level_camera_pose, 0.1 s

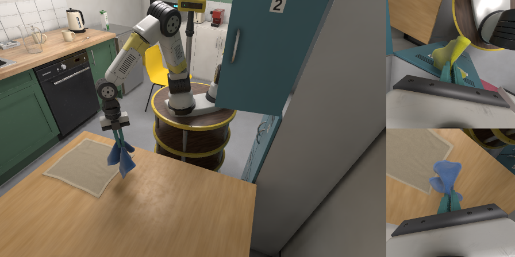R -277 650 675, 10 99 -11, 92 -5 40, 5. L 363 353 988, 5 99 -15, 10 14 98, 8. Camera 873, 5 62 78, 100 -8 0
R431663419510599489592495540005 L591588497505599485510514598008

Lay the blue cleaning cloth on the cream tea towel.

R415664423506600492595497533004 L594589506500599488537511592005
